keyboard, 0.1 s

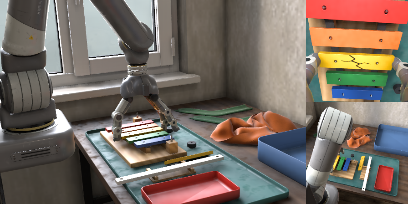R -56 383 1140, 0 100 0, 92 0 39, 131, tips 0 -79 177, 30 103 173, 0 75 180, -30 102 173. Camera 1197, -1 25 97, 100 5 0

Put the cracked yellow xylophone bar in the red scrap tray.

> r2 x15 thumb 0 -2 0 middle 0 2 0
